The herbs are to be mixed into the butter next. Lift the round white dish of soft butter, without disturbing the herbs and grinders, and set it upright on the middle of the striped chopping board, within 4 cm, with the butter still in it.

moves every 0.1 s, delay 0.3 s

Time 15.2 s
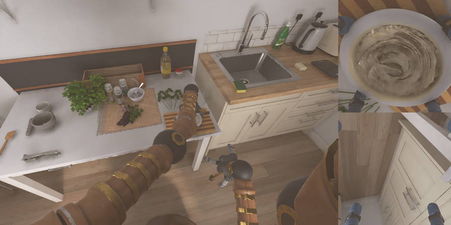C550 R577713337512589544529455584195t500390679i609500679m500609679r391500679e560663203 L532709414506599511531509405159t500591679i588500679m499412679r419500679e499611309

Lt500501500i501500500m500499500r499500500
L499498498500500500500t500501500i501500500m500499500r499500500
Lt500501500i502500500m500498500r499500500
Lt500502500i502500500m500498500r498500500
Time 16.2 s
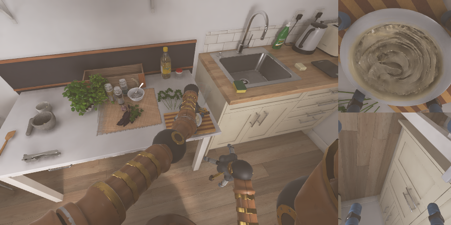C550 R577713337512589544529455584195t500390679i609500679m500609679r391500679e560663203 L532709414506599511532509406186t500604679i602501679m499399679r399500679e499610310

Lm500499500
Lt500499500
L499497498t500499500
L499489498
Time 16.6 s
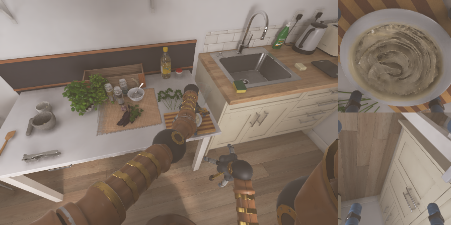C550 R577713337512589544529455584195t500390679i609500679m500609679r391500679e560663203 L532709414506599511532509406195t500611679i610500679m500390679r390500679e499610310

L499479498
L499471497503500499500
L498467496505500498500e528500475
L497467494506500497500
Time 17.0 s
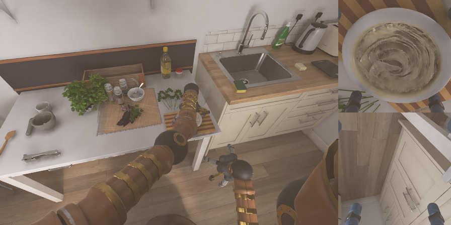C550 R577713337512589544529455584195t500390679i609500679m500609679r391500679e560663203 L532704414506599511532509406195t500610679i610500679m500390679r390500679e502610307

L495470490508500496500
L492474486509499496500
L490474483510499496500
L488473479511500495500
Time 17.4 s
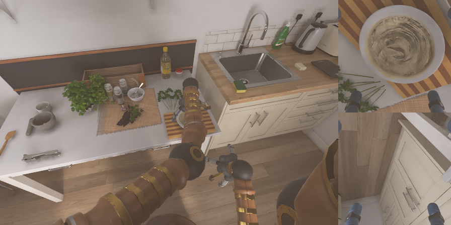C550 R577713337512589544529455584195t500390679i609500679m500609679r391500679e560663203 L531690412512597521532517407195t500610679i610500679m500390679r390500679e515612293

L487474474512500495500
L487477476510500496500e512513461
L489482480507500497500
L493489488
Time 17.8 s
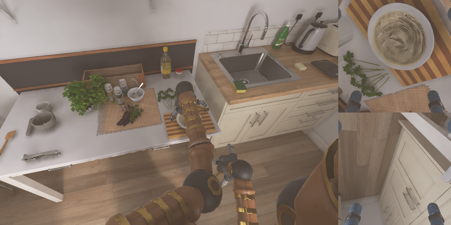C550 R577713337512589544529455584195t500390679i609500679m500609679r391500679e560664203 L527678404519591538534530411195t500610679i610500679m500390679r390500679e524620274

hold
hold
L499500499500500500500
hold
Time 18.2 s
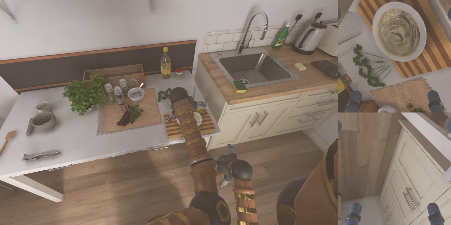C550 R577713338512589544529454584195t500390679i609500679m500609679r391500679e560664204 L524673399522587543535534413195t500610679i610500679m500390679r390500679e526622266

hold
hold
hold
hold
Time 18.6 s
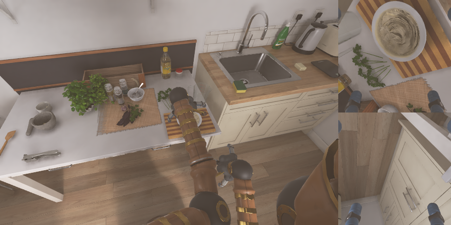C550 R577713338512589544529455584195t500390679i609500679m500609679r391500679e560664204 L524673399522588543535534413195t500610679i610500679m500390679r390500679e526623266

hold
hold
hold
hold
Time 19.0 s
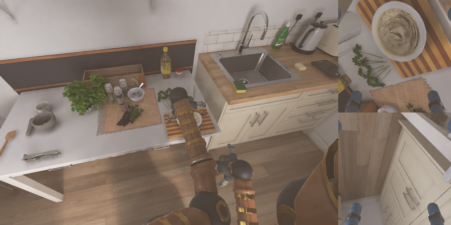C550 R577713338512589544529455584195t500390679i609500679m500609679r391500679e560664203 L524674399522588543535534413195t500610679i610500679m500390679r390500679e526623266

hold
hold
hold
hold
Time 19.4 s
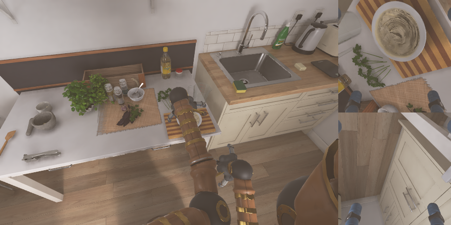C550 R577713338512589544529455584195t500390679i609500679m500609679r391500679e560664204 L524674399522588543535534413195t500610679i610500679m500390679r390500679e526623266

done
